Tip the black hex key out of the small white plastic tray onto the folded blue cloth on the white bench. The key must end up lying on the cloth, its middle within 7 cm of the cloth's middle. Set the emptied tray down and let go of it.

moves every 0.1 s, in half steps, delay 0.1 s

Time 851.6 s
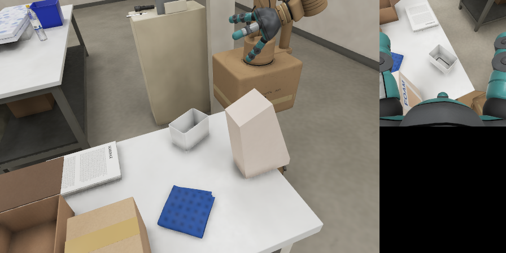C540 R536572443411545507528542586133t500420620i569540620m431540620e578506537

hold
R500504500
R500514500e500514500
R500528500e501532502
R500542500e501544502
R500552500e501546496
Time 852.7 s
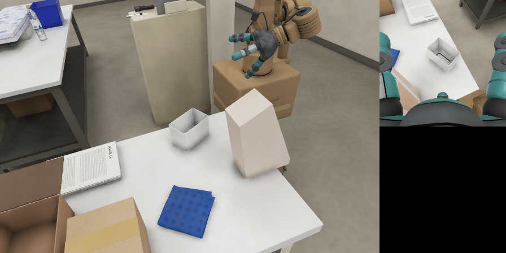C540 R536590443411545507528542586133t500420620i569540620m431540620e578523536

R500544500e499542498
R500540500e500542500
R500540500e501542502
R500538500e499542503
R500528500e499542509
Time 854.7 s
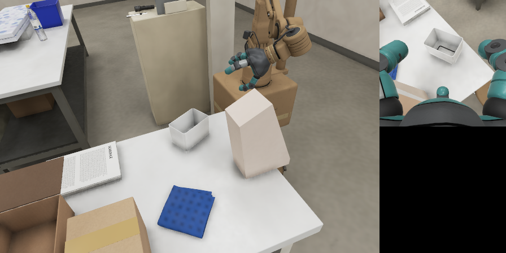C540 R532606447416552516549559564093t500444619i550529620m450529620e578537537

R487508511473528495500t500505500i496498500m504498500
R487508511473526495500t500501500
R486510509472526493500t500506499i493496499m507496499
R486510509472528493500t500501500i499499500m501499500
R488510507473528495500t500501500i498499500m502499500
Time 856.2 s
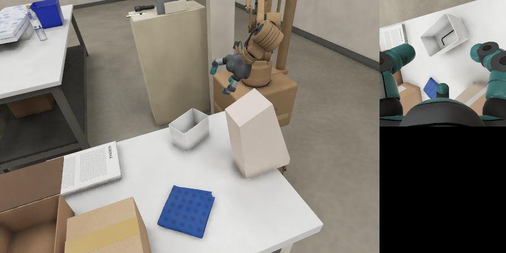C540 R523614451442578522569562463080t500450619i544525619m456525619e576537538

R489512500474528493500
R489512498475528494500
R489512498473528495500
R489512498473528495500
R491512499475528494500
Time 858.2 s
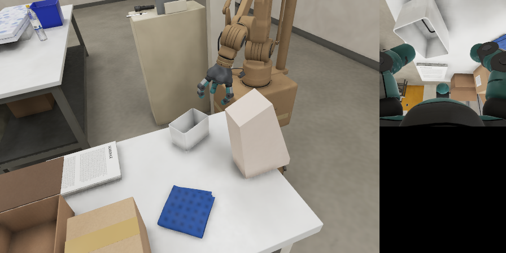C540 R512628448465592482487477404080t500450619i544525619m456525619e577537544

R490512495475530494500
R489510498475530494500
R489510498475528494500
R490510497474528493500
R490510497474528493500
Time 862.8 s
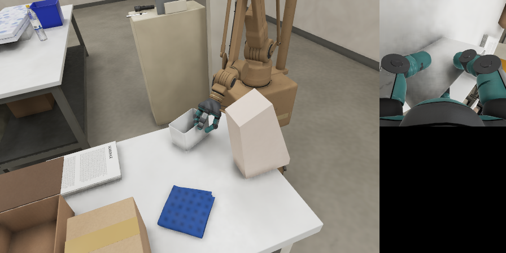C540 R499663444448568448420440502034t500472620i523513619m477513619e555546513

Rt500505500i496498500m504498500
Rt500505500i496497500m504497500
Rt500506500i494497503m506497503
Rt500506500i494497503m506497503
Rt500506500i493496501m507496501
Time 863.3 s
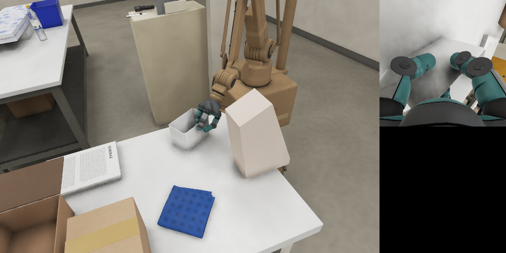C540 R499663444448568448420440502022t500480620i519511624m481511624e555546513

Rt500506500i493496498m507496498
Rt500506499i494497497m506497497
Rt500506499
Rt500506499m499500500
hold
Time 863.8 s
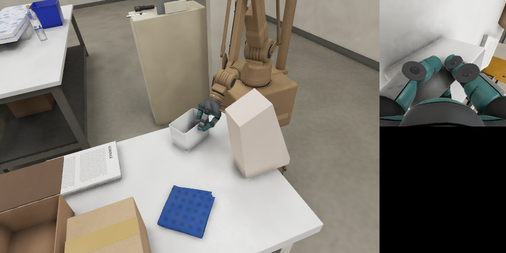C540 R499663444448568448420440502008t500487620i513507621m486508622e555546513

Rt500504499m499501501
hold
Rt500503498i498499499m505497497
Rt500508495i491495494m513492492
Rt500508495i489494493m514492491
Rt500509493i488493491m515491489
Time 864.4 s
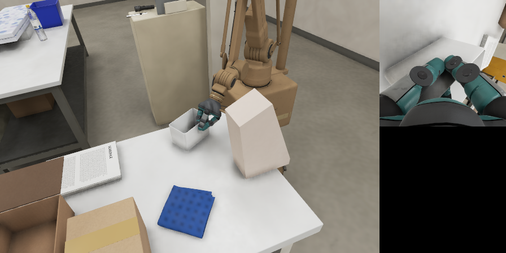C540 R499663444448568448420440502003t500492618i511506620m487508622e555546513

Rt500512491i484491488m518489486
R499496503
R497492503
R496490506i484491487m519489485
R494488507t500513489i483490485m520488483
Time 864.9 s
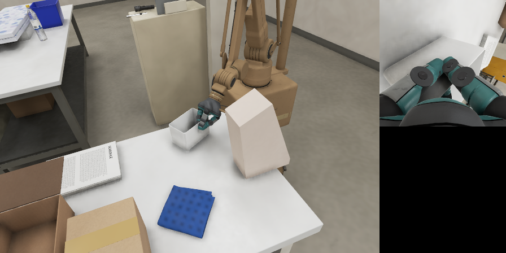C540 R499662445448568448420440502000t500493618i509505619m488507621e556545514

R492476507
R492462507t500513490
R495450504499500498500t500514489i483490484m521488482
R494442496t500516487i481489481m523486478
R491448488497500497500i480488480m525486477
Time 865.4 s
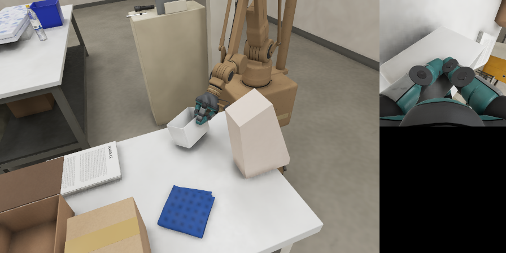C540 R497655446449568448419441502000t500493618i508505619m488507621e561541522

R490460484493498494500t500516487
R491474486
R493484492497500497500
hold
hold
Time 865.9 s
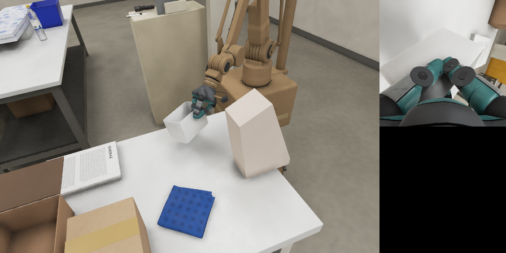C540 R495646443453569445416445504000t500493618i509505619m488507621e566539530

hold
R499494496
R494490489497500497500
R485482478493498492500
R475474462488498485500
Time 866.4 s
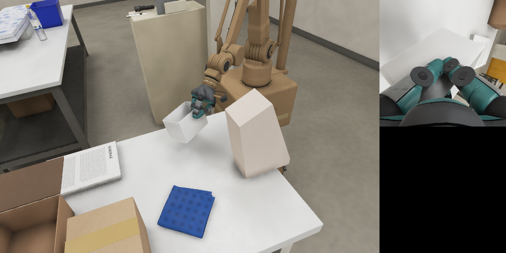C540 R494644441454569444415447505000t500493618i509505619m488507621e565539530

R466470442484496478500
R458468426480496473500
R456470414478496470500
R458472409478496470500
R467474404478494470500
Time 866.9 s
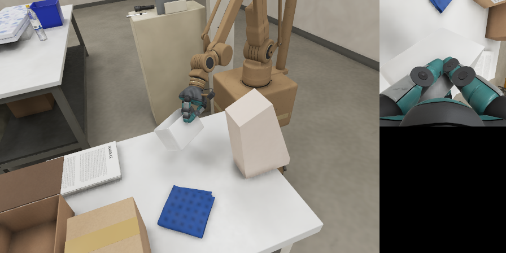C540 R485638426469568433406466508000t500493618i509505619m488507621e559541524

R475478403478494470500
R484482404478496468500
R493484405478496468500
R505486409478494468500
R515490412478494468500
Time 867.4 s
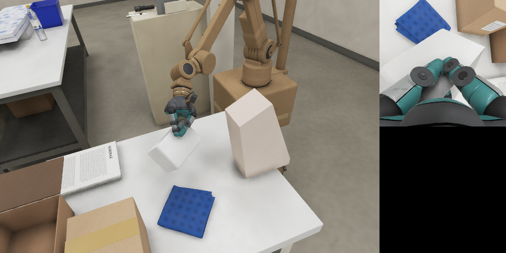C540 R479632398492559419400498508000t500493618i509505619m488507621e545551509

R524496419478494468500
R530502425479496467500
R537508433479496467500
R544516439479496467500
R547524449479496467500
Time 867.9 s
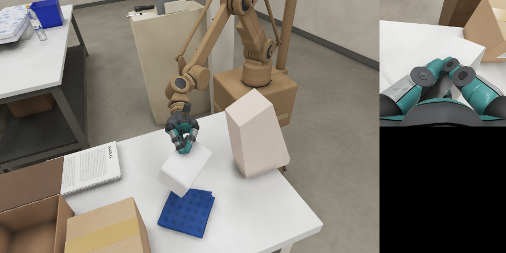C540 R485632380509544411403525502000t500493618i509505619m488507621e540559500

R547530455481494464500
R545534465481494464500
R538536471481496466500
R529538481481496466500
R519536489481496466500
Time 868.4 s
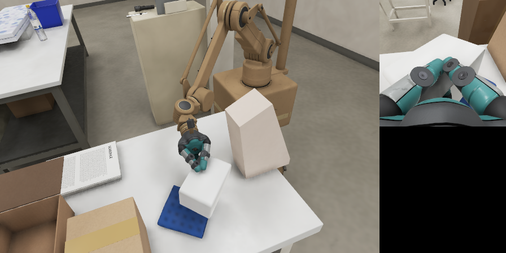C540 R496640368523523405415553492000t500493618i509505619m488507621e536570489

R503526497485498469500
R493514505489498474500
R488506509490498478500
R486502507489498483500
R488498507491498486500
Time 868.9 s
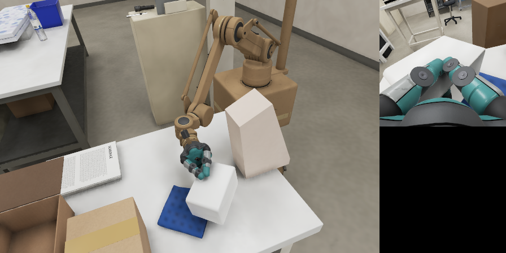C540 R497646368529503404433572482000t500493618i509505619m488507621e530582483

R489498506494500489500
R489498506496500489500
R491500505494500489500
R491498505494500489500
R491498505494500489500
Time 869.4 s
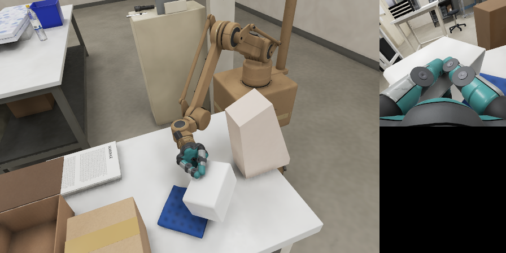C540 R494646369529495404440577478000t500493618i509505619m488507621e528585482

R491500505494500489500
R491500503494500489500
R491500503495500491500
R491500505495500491500
R491500505496500489500
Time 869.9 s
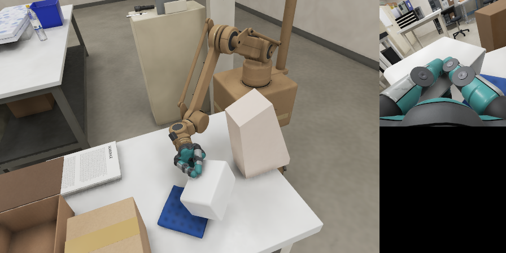C540 R492646370528488405447581474000t500493618i509505619m488507621e526588482

R491500505496500489500
R491500505494500489500
R491502505494500489500
R491502505494500489500
R491500505494500489500
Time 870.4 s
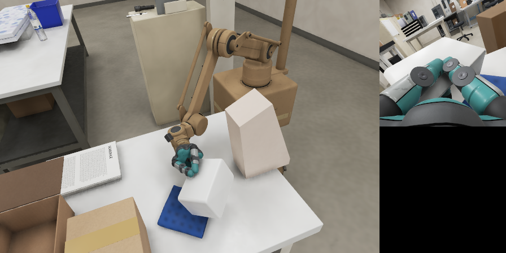C540 R490647371527482405454584471000t500493618i509505619m488507621e524590481

R495500504494500489500
R502498499493500488500
R520490491493500486500
R536478483492500484500
R547468478493500488500
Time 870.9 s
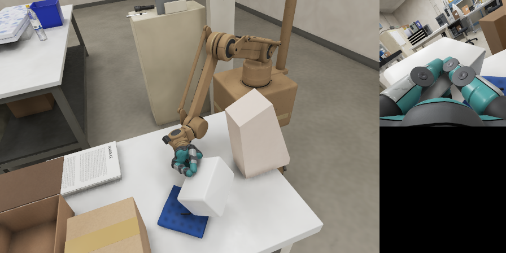C540 R491646370524474407464587466000t500493618i509505619m488507621e526593479

R547462478495500493500
R535468485
R520478491
R509488497499500498500
R504494499
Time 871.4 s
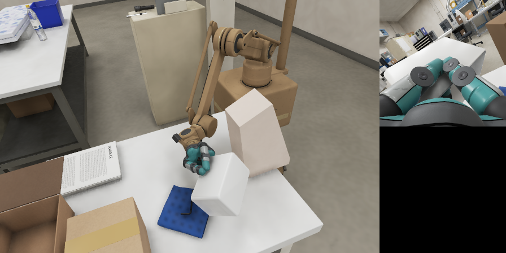C540 R499639366523470407468587464000t500493618i509505619m488507621e530588478

hold
hold
R502498499501500502500
R506496498502500506500
R509492497504500511500
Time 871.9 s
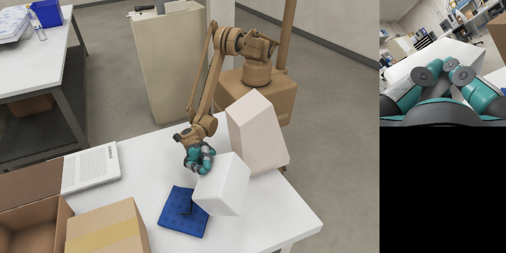C540 R500639366523471407468588464000t500493618i509505619m488507621e531588478

R513490495508502516500
R515490495513502523500
R511490496515502529500
R503492501516502532500
R493494505516504532500
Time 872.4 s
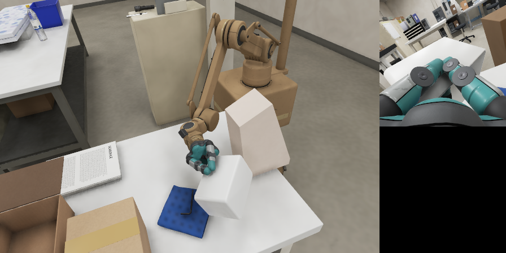C540 R503637364526484405452583472000t500493618i509505619m488507621e533581481

R483496511519504534500
R478498515519504534500
R472494521518504532500
R469490526518504532500
R467486531518506532500
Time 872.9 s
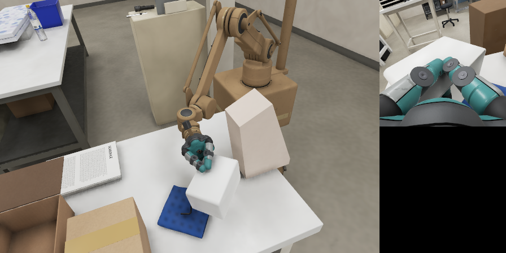C540 R498637367524507403428568487000t500493618i509505619m488507621e535572487

R466482536518506532500
R466480540519504534500
R468482546521504533500
R471486549520506531500
R475488554520506531500
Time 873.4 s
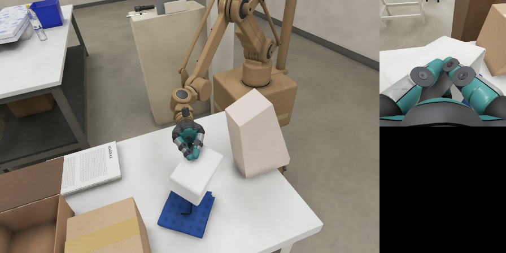C540 R489633378513532406409542502000t500493618i509505619m488507621e539560499

R479490559520506531500
R484492566520506531500
R489496570520506531500
R493500573522506532500
R498502575522506532500
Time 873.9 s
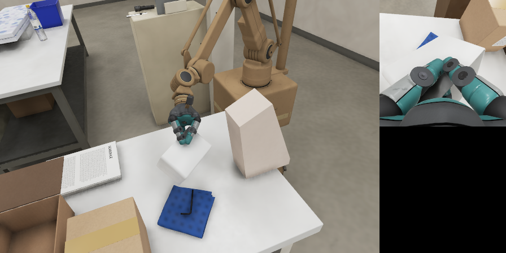C540 R484631395497550414402514512000t500493618i509505619m488507621e547550510

R504506580522504530500
R509510582522504530500
R513514583524506530500
R519516582524506530500
R523518581524506530500
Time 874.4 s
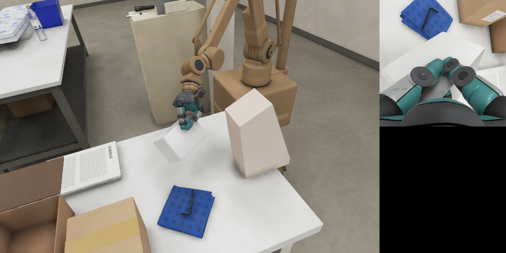C540 R485634414479562425402486515000t500493618i509505619m488507621e555543520

R527522580524504532500
R529526579524504532500
R529530574524504530500
R530538570524506530500
R530554564525506527500
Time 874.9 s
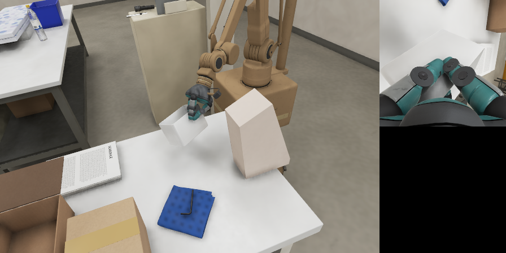C540 R492640435459568439411457513000t500493618i509505619m488507621e565539529

R526566554522504524500
R517566534514502514500
R508560516507502506500
R505548502
R505536496
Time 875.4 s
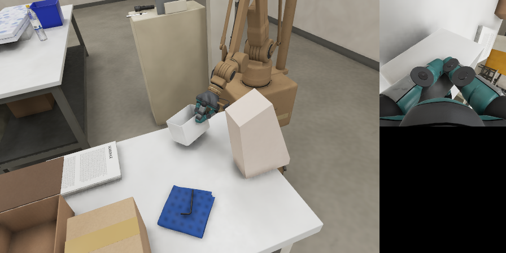C540 R497657446445567451420441508000t500493618i509505619m488507621e559543518

R508524493
R508518493
R508514493
R507512495
hold
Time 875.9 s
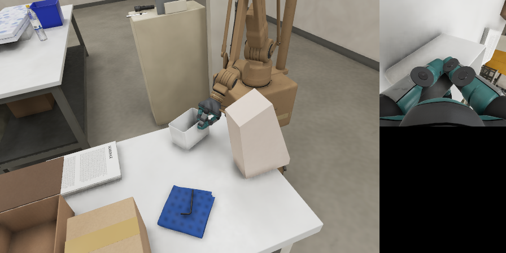C540 R499663445445568451420441508000t500493617i509505619m488507621e556546512

R502502499
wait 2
Rt500509494i489493491m513492490
Rt500501500i499500500m499500500
Rt500499500i501500500
hold
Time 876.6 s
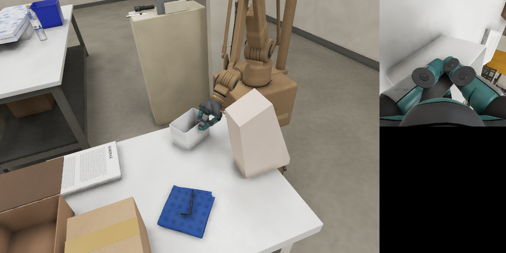C540 R499663444445568451420441508002t500493618i510506620m486508622e556546512

Rt500499499m501500500
Rt500499499i501500500
Rt500495500i504502502m497502497
Rt500491501i509505503m490506496
Rt500491500i516509499m484509494
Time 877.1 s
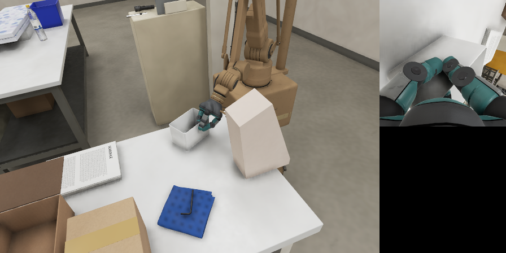C540 R499663444445568451420441508006t500488618i510506620m485509622e556546512

Rt500487502i518511495m484509495
Rt500490501i513507497m493504500
Ri507504499m500500502
Ri501501502m503498503
Rm504498501
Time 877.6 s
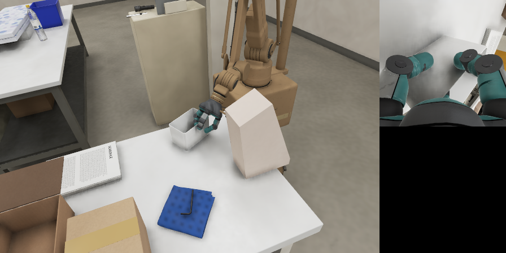C540 R499663444445568451420441508036t500474620i524514619m473515619e556546512

R500500500m504498501
Rm503498500
hold
R500494500501500502500t500496500i503502500m498501500
R500482500t500492500i506504500m494504500
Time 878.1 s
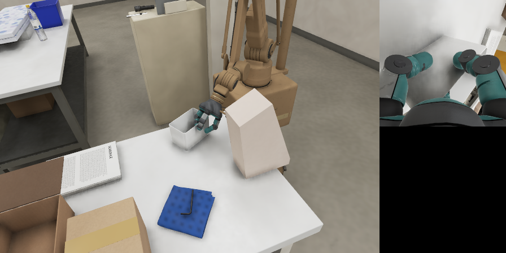C540 R499663444445568451420441508034t500473620i524514620m477514620e556546512

R503464503501500502500t500490500i509505500m491505500
R507442506t500489500i510506500m489506500
R511422513t500488500i511506500m489506500
R518408521t500488500i511506500m489507500
R524408525t500488500i511507500m489507500
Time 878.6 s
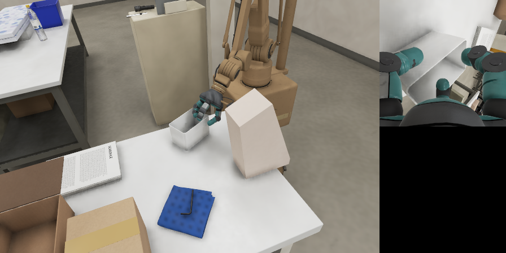C540 R501647447445568452420440507064t500457620i536521620m464521620e569538531

R526422525t500488500i511507500m489507500
R520442520t500488500i511507500m489507500
R514464514t500488500i511507500m489507500
R507482508t500488500i511506500m489506500
R503492503t500489500i511506500m489506500
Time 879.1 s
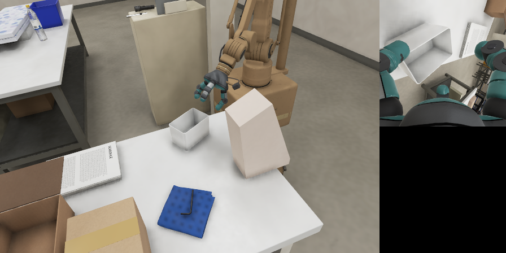C540 R506633451444568452420440508100t500439620i552530620m448530620e581537549

Rt500489500i511506500m489506500
Rt500489499i511506499m489506499
Rt500488499i511506499m489506499
Rt500491500
R500500500i505503500m495503500
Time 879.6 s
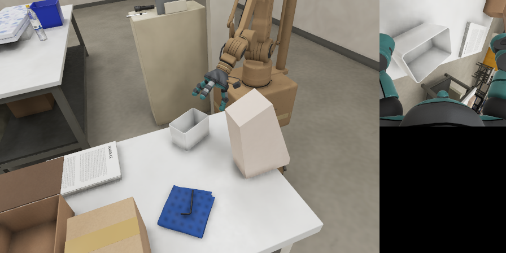C540 R506633451444567452420440508133t500421619i568539619m432539619e581537550

hold
hold
hold
hold
hold
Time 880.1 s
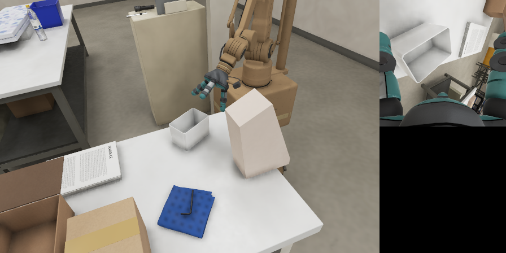C540 R506633451444567452420440508133t500420620i570540620m430540620e581537550

hold
hold
hold
hold
hold
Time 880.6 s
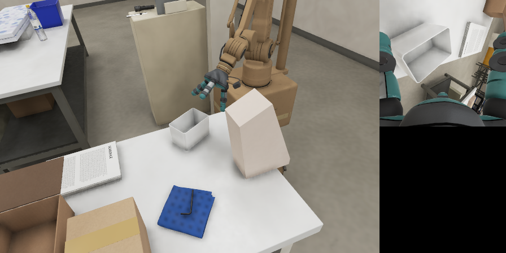C540 R506633451444567452420440508133t500420620i570540620m430540620e581537550

done
